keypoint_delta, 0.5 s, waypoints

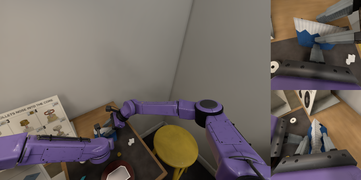R -165 613 386, -70 69 -19, -27 -2 96, 47. L -160 647 333, -10 82 57, 98 0 17, 0. Base. Camera 669, 0 64 77, 100 0 0

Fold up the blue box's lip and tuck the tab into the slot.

R499504498501499500502501492 L495455479545513487461513473 B500500500
